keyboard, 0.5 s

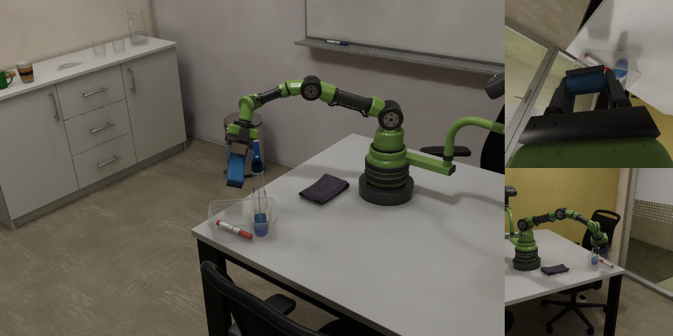R -96 792 1609, -26 86 -44, 94 33 8, 51. Camera 960, -3 46 89, 100 6 0

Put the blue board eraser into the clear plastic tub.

> a16 f17 s80 k1 e1 j2 x8
